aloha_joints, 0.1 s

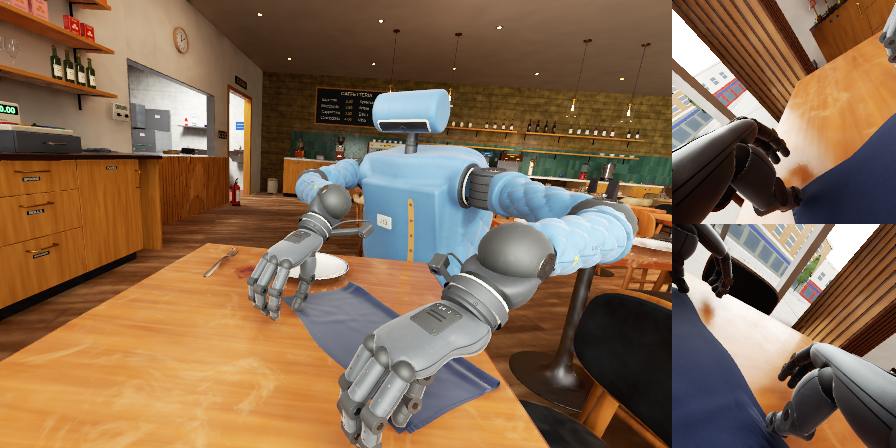R joints 102 -17 -87 49 40 -63 65, 717 181 23, 20 5 -98, 96 21 21, 45, tips 17 16 124, 26 78 125, 6 78 125, -15 78 121. L joints 99 58 -82 69 89 -39 -4, 764 437 23, 21 -6 -98, -95 22 -22, 43, tips 18 -18 123, 26 -78 125, 6 -78 124, -15 -78 121. Torso joints 138. Camera 991 597 279, -66 -72 -21, -75 66 7
[1.725, 1.015, -1.439, 1.198, 1.557, -0.680, -0.073, 0.45, 0.018, -0.018, 0.123, 0.026, -0.078, 0.125, 0.006, -0.078, 0.124, -0.015, -0.078, 0.121, 1.773, -0.296, -1.521, 0.864, 0.690, -1.104, 1.131, 0.47, 0.017, 0.016, 0.124, 0.026, 0.078, 0.125, 0.006, 0.078, 0.125, -0.015, 0.078, 0.121, 0.138]

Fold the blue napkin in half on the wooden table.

[1.714, 1.024, -1.436, 1.198, 1.567, -0.675, -0.091, 0.49, 0.016, -0.014, 0.123, 0.026, -0.078, 0.124, 0.006, -0.078, 0.125, -0.015, -0.078, 0.121, 1.771, -0.299, -1.523, 0.858, 0.686, -1.100, 1.133, 0.47, 0.017, 0.015, 0.124, 0.026, 0.078, 0.125, 0.006, 0.077, 0.124, -0.016, 0.078, 0.121, 0.138]
